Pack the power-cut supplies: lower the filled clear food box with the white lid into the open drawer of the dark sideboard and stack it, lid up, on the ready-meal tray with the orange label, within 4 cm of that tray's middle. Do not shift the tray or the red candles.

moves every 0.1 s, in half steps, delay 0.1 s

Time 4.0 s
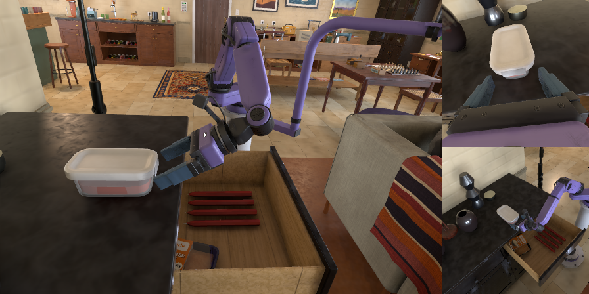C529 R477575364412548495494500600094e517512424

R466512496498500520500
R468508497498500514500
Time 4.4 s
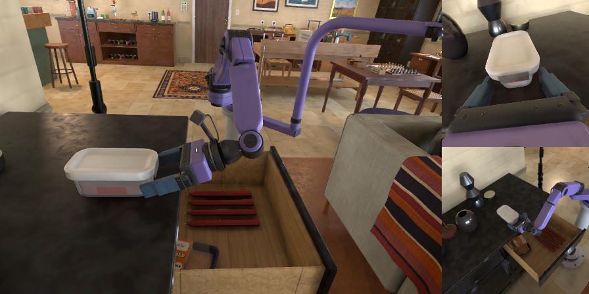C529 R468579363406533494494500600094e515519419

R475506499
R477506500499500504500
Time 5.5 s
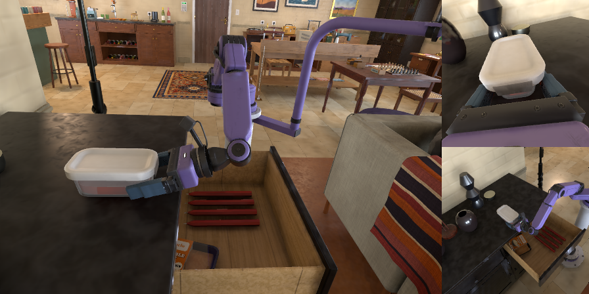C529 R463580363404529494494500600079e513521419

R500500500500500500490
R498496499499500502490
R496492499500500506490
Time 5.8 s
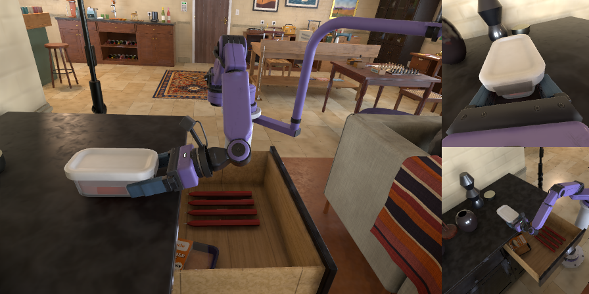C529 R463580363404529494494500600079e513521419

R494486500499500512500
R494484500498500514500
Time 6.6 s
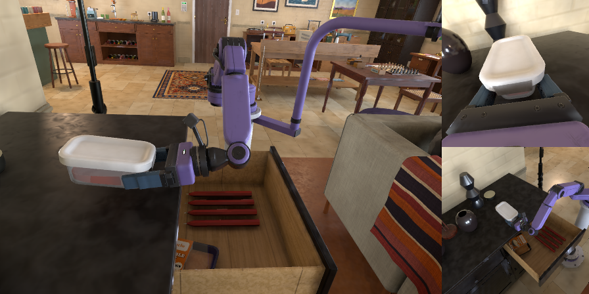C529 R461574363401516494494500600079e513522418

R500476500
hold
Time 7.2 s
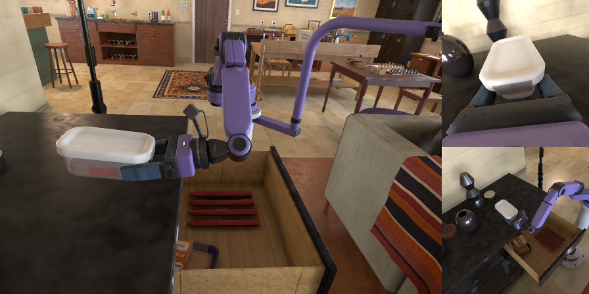C529 R461570363401516493493500600079e513519420

R534494504501482498500
R543494504501478498500
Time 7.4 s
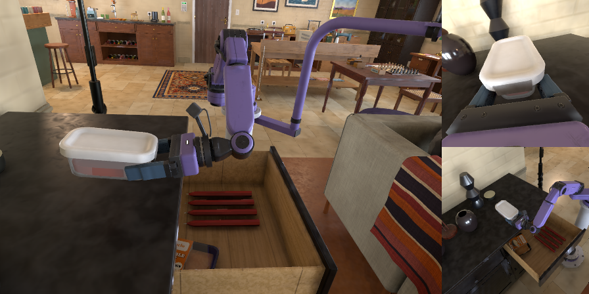C529 R464569363402516489489500599079e514517421

R555492505501472498500
R565494506501468496500
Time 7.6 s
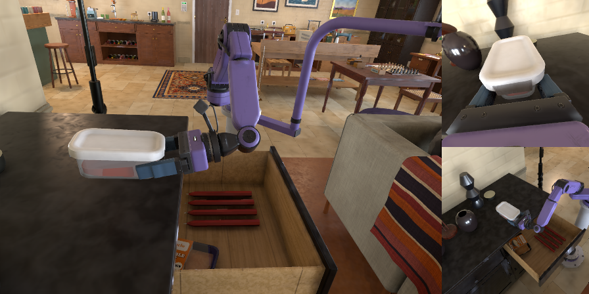C529 R470569364404518478478500597079e517512426

R569494507501464496500
R569494507501464498500
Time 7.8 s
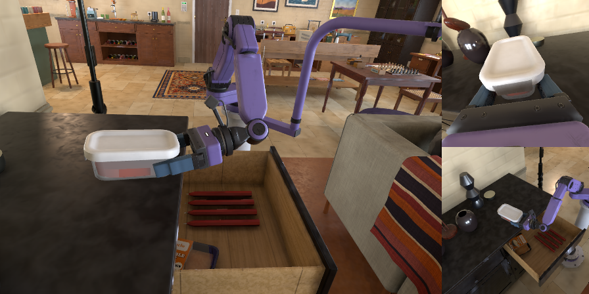C529 R477568365408520465465500594079e519508431

R571494508502464499500
R568496509502464499500
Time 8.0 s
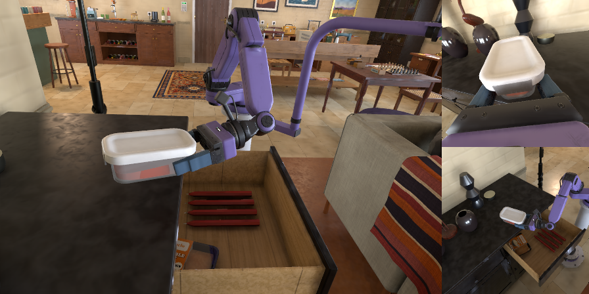C529 R485568365414521453452500587079e521504436

R568500509502464499500
R566502509501464498500
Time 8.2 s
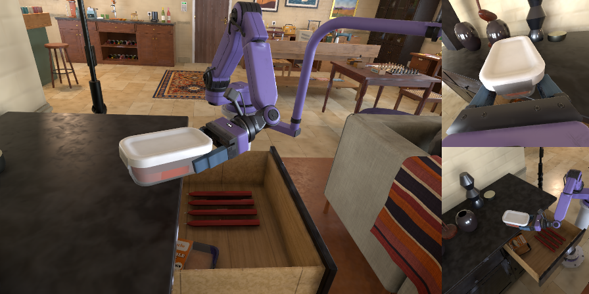C529 R493567367422522441440500580079e523501440

R566504509501462498500
R562510510502462499500
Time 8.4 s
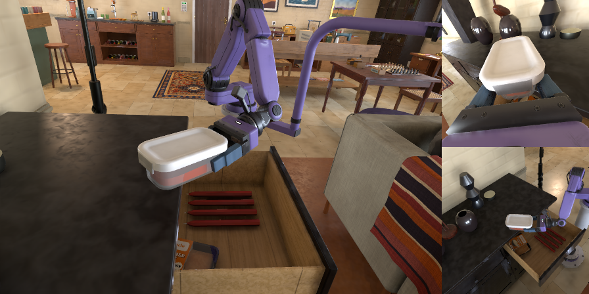C529 R500568368432524431429500570079e524499444

R559522511502464499500
R555534512501464498500
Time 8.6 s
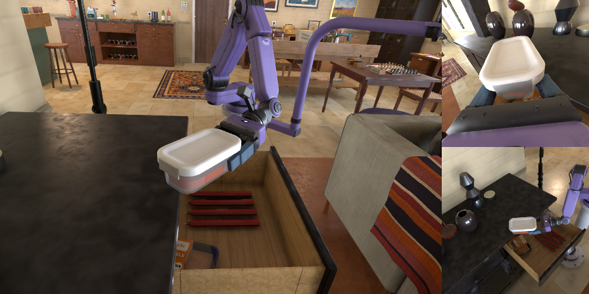C529 R507570369443525422419500559079e524498446

R545560509500466500500e509530492
R533586508502472501500
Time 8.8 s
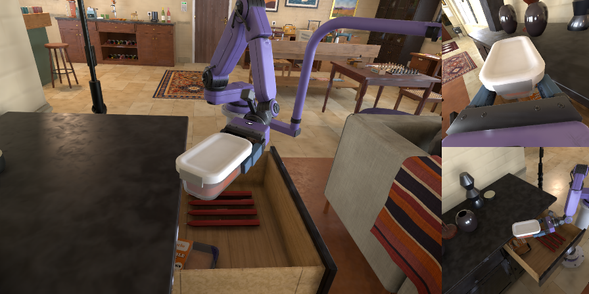C529 R513574370455526414411500546079e525501445

R519600506502480499500
R507604504502488499500
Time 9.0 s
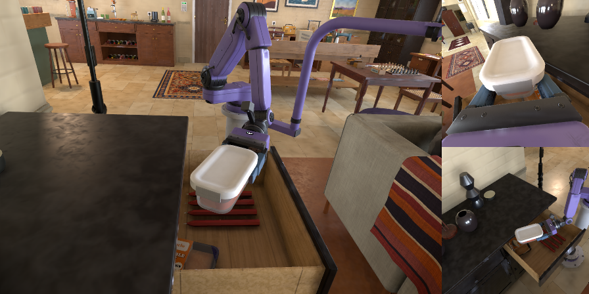C529 R516582370462526411408499539079e526505443

R497602503
R494596500502500501500
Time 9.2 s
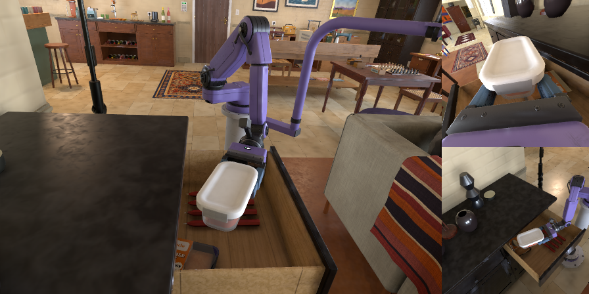C529 R517594371467528410406500535079e529513437

R490584499502504501500
R485570500500508500500
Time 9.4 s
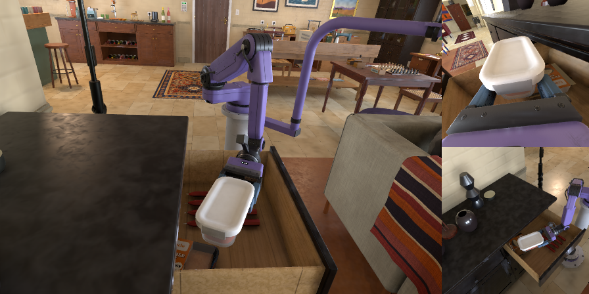C529 R516608371466529410406499535079e531526430

R476560497500512500500
R466550494500516500500
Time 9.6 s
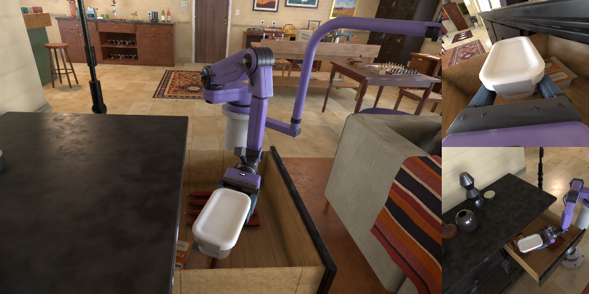C529 R514615371463529412408499538079e532533427

R452536492498520501500
R443524490496522501500
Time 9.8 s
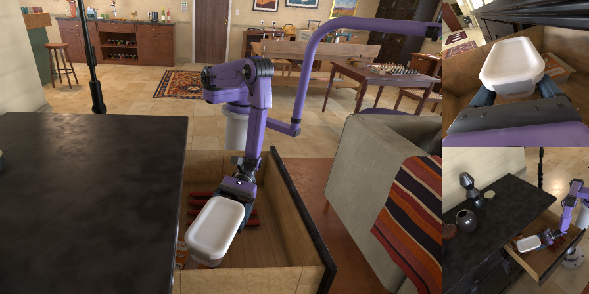C529 R511619370459529414410499543079e532536425

R439512488496520501500
R443504490498518501500
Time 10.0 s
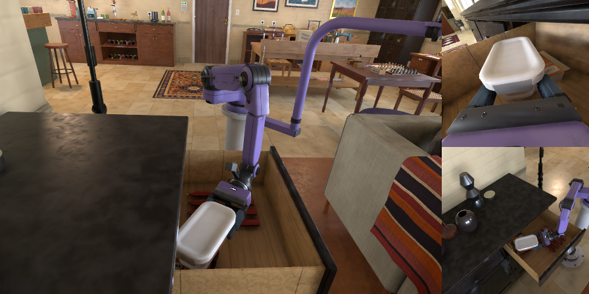C529 R505622369452528417414500550079e530540423

R450504492498516501500
R462504495498510501500
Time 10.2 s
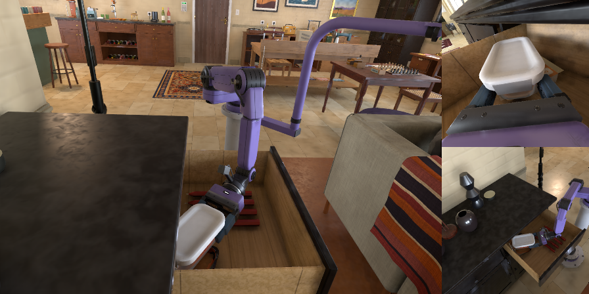C529 R498623368446527421417500556079e526541422

R478508498499506502500
R490514499
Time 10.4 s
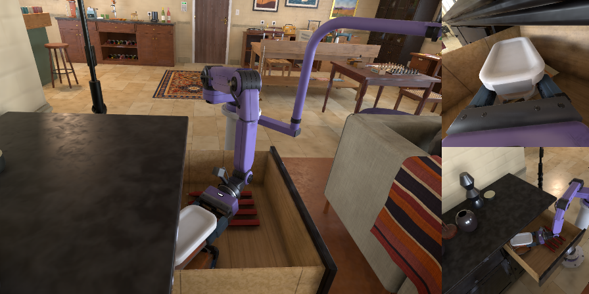C529 R494624367442526423420500560079e524542421

R500516500
R500514500
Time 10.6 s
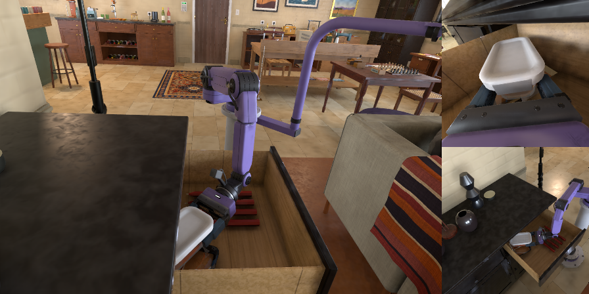C529 R492625367441527424421499561079e523544420

R501514502
R503514503501500498500
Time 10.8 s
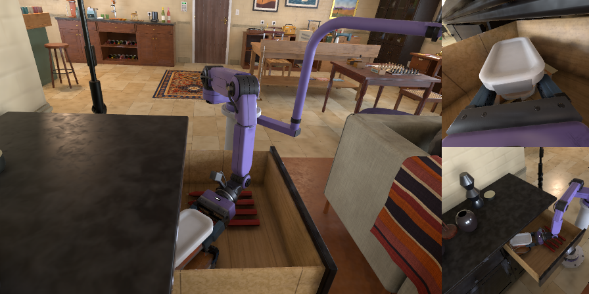C529 R492627367441527424421499561079e523545420

R503508503
hold
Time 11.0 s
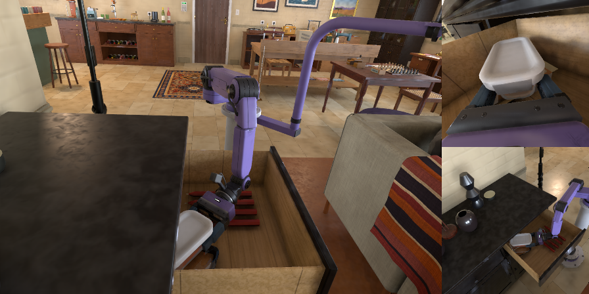C529 R493629367441526424421500561079e524547420

hold
hold
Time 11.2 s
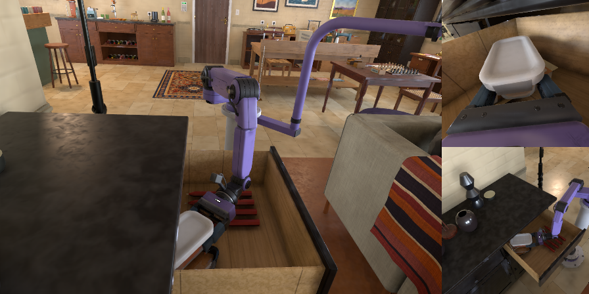C529 R493629367441527424421500561079e524547420

R500502500501500498515
hold
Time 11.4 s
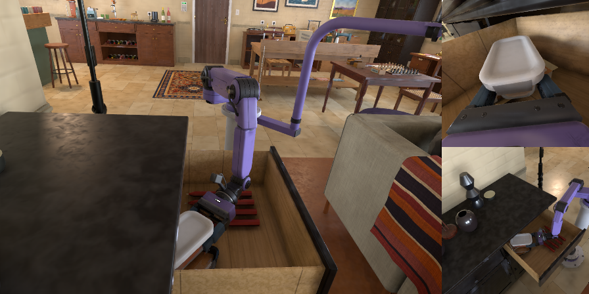C529 R493629367441527424421500561079e524547420

hold
hold
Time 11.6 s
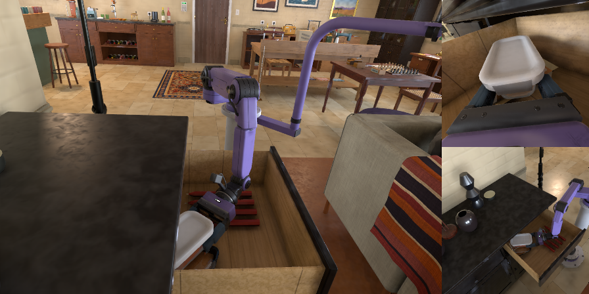C529 R493629367441527424421500561094e524547420

R503500503502500499500
R507500510507500496500
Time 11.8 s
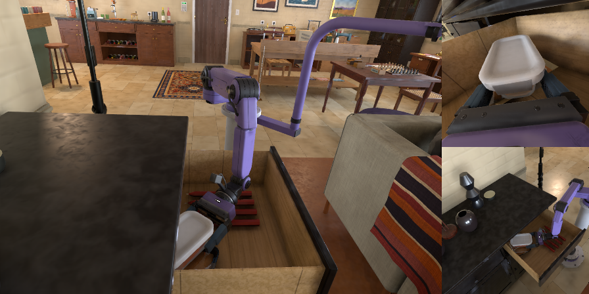C529 R493629367441527424421500561094e524547420

R513498518511498491500
R518496524514500487500e505460518
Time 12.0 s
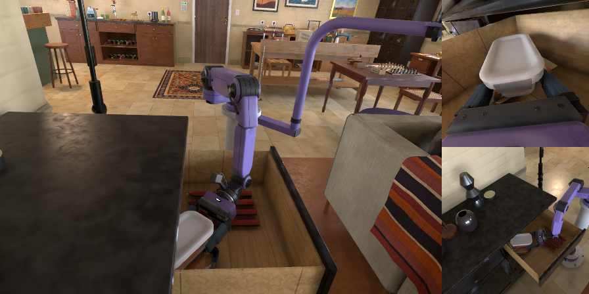C529 R494629369442531425421500561094e525543421

R521494527521500485500
R525490530524500482500
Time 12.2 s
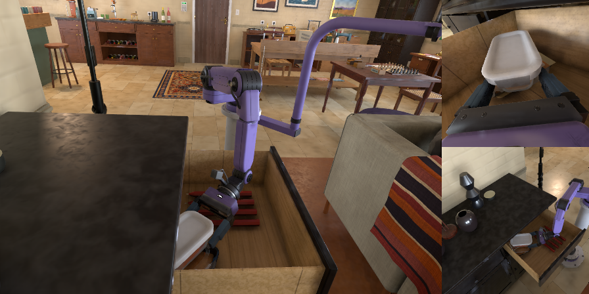C529 R496629372444539427421500561094e525538423

R527482531526500481500
R530472532529500479500
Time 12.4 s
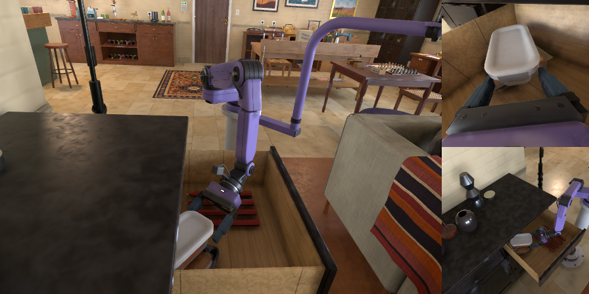C529 R498628374447547430420500561094e525534424

R531452523529500479500
R530430511526500481500
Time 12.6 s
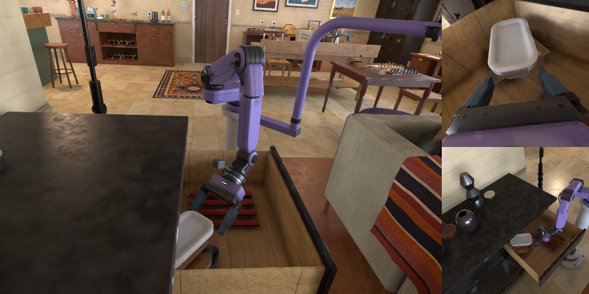C529 R503623379452561437420500560094e525520429

R525414501524502482500
R514410494522502483500
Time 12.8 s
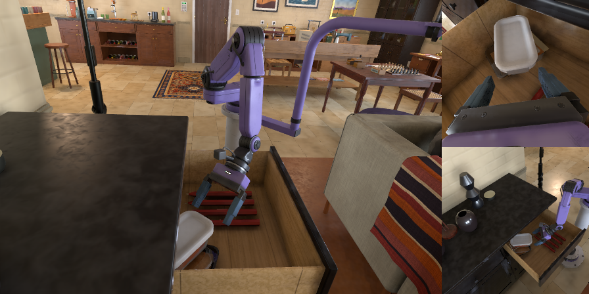C529 R506615380457570444420500560094e522508434

R507416490518500487500
R503428490515500490500
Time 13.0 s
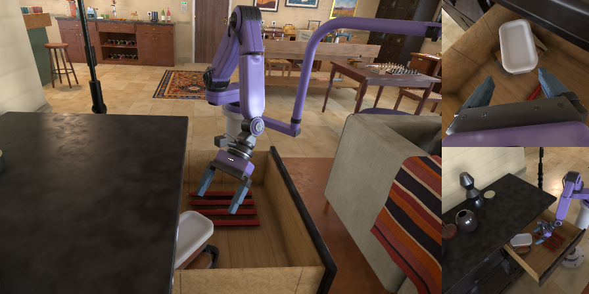C529 R507604379461577450421500561094e520499439

R500442492510500493500
R500456494508500494500
